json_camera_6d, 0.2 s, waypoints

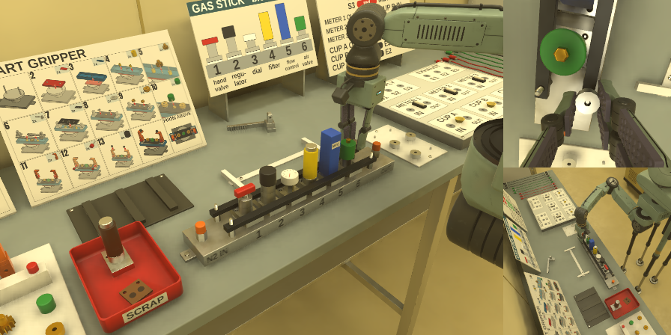R 227 -63 902, 4 84 55, -70 -37 61, 22. Base. Camera 526, -4 -84 -55
{"arm": {"position": [0.227, -0.063, 0.902], "rotation": [-0.710, 0.410, -0.572, -0.703, -0.366, 0.610], "gripper": 0.022}, "base": [0.000, 0.000, 0.000]}

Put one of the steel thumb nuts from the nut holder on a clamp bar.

{"arm": {"position": [0.226, -0.063, 0.902], "rotation": [-0.944, 0.212, -0.254, -0.329, -0.506, 0.797], "gripper": 0.032}, "base": [0.000, 0.000, 0.000]}
